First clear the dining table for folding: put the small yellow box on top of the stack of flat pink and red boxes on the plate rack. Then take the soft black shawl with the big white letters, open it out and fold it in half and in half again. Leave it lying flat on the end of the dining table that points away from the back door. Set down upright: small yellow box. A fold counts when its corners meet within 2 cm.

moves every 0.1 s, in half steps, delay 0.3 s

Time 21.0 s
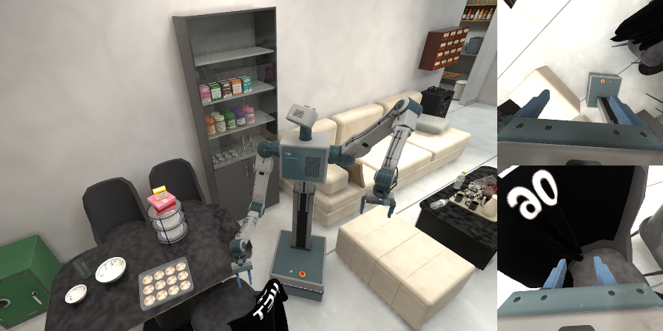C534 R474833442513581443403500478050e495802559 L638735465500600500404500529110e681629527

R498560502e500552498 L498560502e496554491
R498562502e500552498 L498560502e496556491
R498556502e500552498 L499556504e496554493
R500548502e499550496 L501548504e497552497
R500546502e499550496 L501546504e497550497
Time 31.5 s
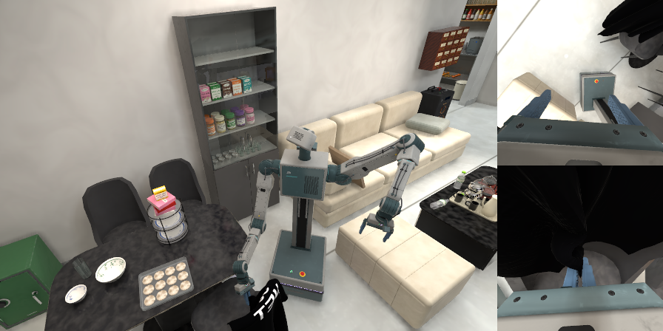C534 R476869438516584448429474435006e495834552 L642773463482598506410482539105e698678526

R522358499473486506500 L514520497503514524500
R524358499473486506500 L512520497501512522497
R524358497472486504500 L510522498501512522500
R524358499473486506500 L508522500499512523500
R524356499473486506500 L509522502499512525500
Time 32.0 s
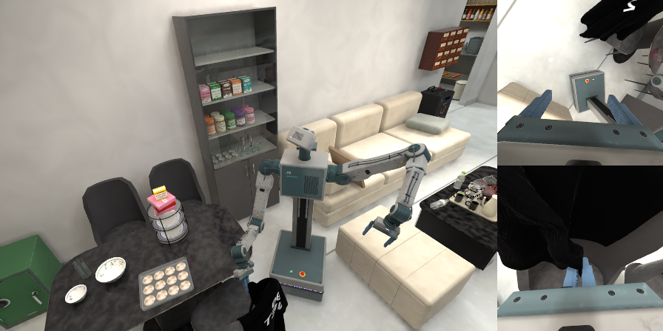C534 R477844441518577439434464434006e492834554 L644777462468594510418467546102e711693526

R524356499473486506500 L511524502499512525497
R524352499472486504500 L511524502499512525500
R523352501472486504500 L509526502499510525500
R523352501472486504500 L507528505497510525500
R523354501472486504500 L507528505497510525497
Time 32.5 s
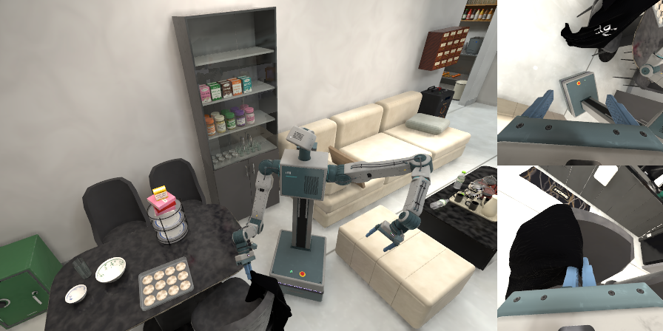C534 R483811440522563426443446437006e491831549 L647783461451586515431451554096e720710527

R525354501473486506500 L508528507497510523500
R527354502471486506500 L508528507497510523500
R525354503471486506500 L504528509495508526500
R526354505472486504500 L504530509495508526497e516602515
R526354507472486504500 L502532508495508526500e509568512
